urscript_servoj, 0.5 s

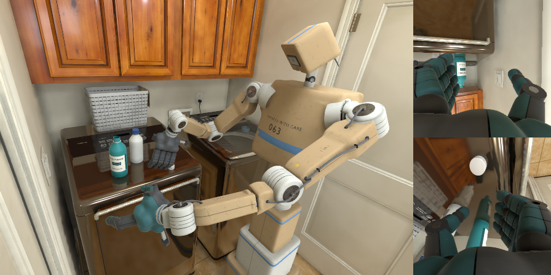R joints 12 37 114 17 -110 -66, 483 -464 78, 25 -34 -91, 30 92 -26, 60, tips 0 -44 180, 43 42 184, 14 42 184, -14 42 184, -43 42 184. L joints 54 -5 35 -114 56 11, 711 -166 87, 28 -86 -42, 95 30 2, 127, tips 0 78 181, 43 -75 184, 14 -75 184, -14 -75 184, -43 -75 184. Torso joints 747. Camera 864 440 648, -56 -72 -41, -81 58 7
servoj([0.2049, 0.6410, 1.9855, 0.2969, -1.9144, -1.1513]) # right
rq_move(157) # right
set_thumb([0.000, -0.044, 0.180]) # right
set_index([0.043, 0.042, 0.184]) # right
set_middle([0.014, 0.042, 0.184]) # right
set_ring([-0.014, 0.042, 0.184]) # right
set_little([-0.043, 0.042, 0.184]) # right
servoj([0.9410, -0.0871, 0.6074, -1.9810, 0.9752, 0.1865]) # left
rq_move(48) # left
set_thumb([0.000, 0.078, 0.181]) # left
set_index([0.043, -0.075, 0.184]) # left
set_middle([0.014, -0.075, 0.184]) # left
set_ring([-0.014, -0.075, 0.184]) # left
set_little([-0.043, -0.075, 0.184]) # left
set_torso([0.747])

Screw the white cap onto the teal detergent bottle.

servoj([0.1146, 0.8910, 1.9455, 0.8380, -1.9047, -1.2419]) # right
rq_move(155) # right
set_thumb([0.000, -0.045, 0.180]) # right
set_index([0.043, 0.041, 0.184]) # right
set_middle([0.014, 0.041, 0.184]) # right
set_ring([-0.014, 0.041, 0.184]) # right
set_little([-0.043, 0.041, 0.184]) # right
servoj([0.9418, -0.0857, 0.6052, -1.9786, 0.9754, 0.1849]) # left
rq_move(46) # left
set_thumb([0.000, 0.079, 0.181]) # left
